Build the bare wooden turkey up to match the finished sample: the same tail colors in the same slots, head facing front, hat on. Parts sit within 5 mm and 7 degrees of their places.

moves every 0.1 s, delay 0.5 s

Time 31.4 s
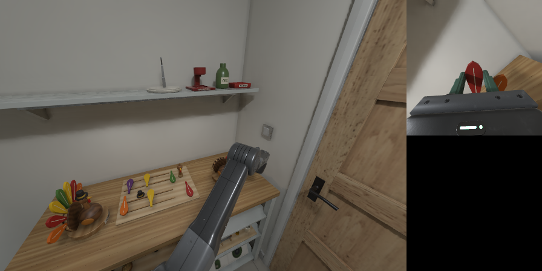C525 R558629468458501591566569530041e537572354

R497501497
R496502497
R496503497
R496504497
R496504497
R496503497
R496502497
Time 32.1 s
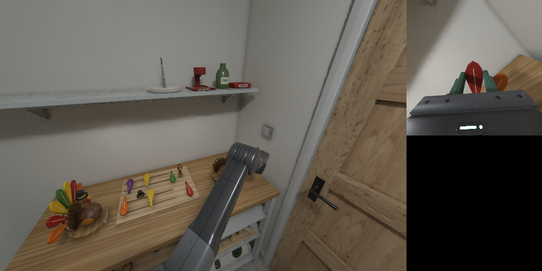C525 R558629468458501591566569530041e537572354

R496502498
R496502498
R497501498
R498500498
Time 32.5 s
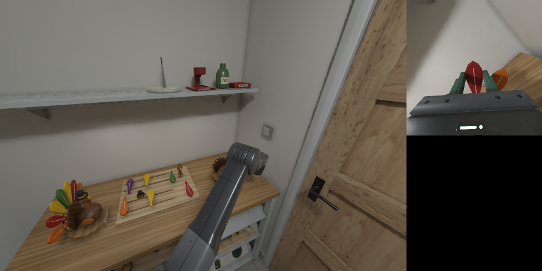C525 R556631467458501591565570530041e537572354

hold
hold
R499499499500500500514
R499499499500500500504
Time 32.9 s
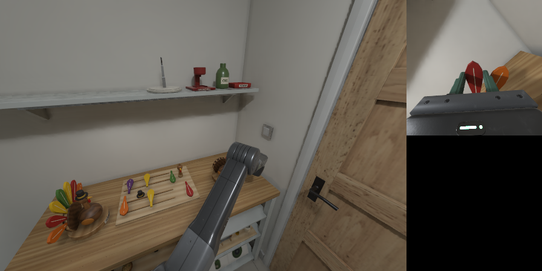C525 R555633467458501591566569530041e537572354

hold
hold
hold
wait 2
R500498497
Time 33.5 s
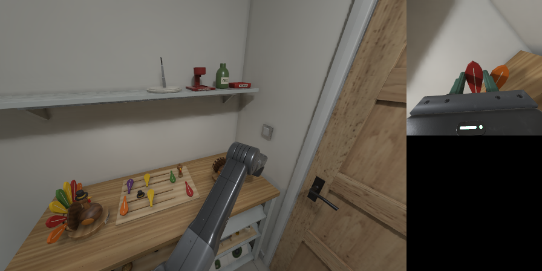C525 R555633466458501591566569530047e537572354

R502498494
R503498490
R504498485
R498496480500498498500
R488493475499495497500
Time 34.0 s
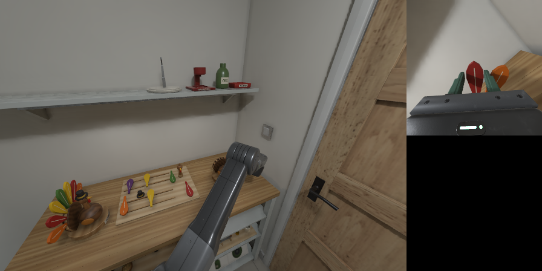C525 R555633467458501591566569530045e537572354

R470490474496491496500
R453490474494487494513
R438494476491485493500
R430501477489485492500
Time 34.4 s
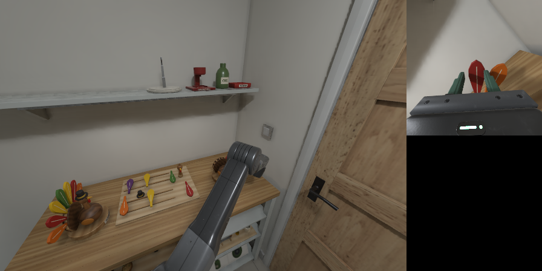C525 R556633463458501591566569529045e538570352

R427507480487485491500
R428513482485486490500
R429519482483487488500
R430522480483488487500
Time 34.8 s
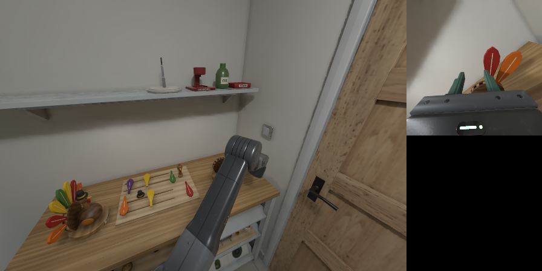C525 R545630453448508585566567534045e533560348

R431523479483489486500
R432524478483489484500
R433525477483489483500
R435526476483490481500
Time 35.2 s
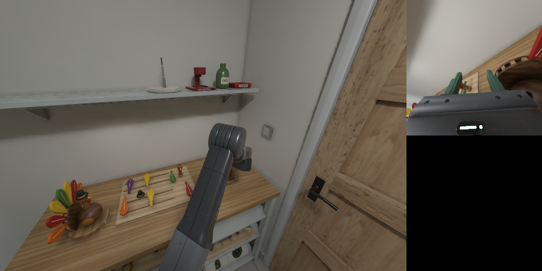C525 R515632444434530569567565536058e518549347

R438524474484491480500
R439521472485491479500
R440519470486492478500
R439516468488492477500
